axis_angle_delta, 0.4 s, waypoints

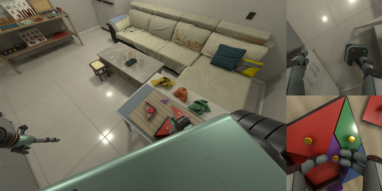R 213 -329 842, 2 -10 -99, 12 -99 11, 26, tips 0 -24 129, 12 20 131, -12 19 130. L 380 492 1029, 0 0 -100, 0 -100 0, 126, tips 0 75 145, 12 -74 147, -12 -74 147. Base. Head -20 56. Camera 118 -23 1635, 53 -19 -83, -34 -94 0

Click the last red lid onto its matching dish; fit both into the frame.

right position: -0.1 -0.1 2.1; rotation: -0.86 0.41 -0.31 0.1; gripper: 2.5; thumb: 0.0 0.2 0.0; index: 0.0 0.1 0.0; middle: 0.0 0.0 0.0
left position: 0.0 0.0 0.0
base: 0.0 0.0 0.0
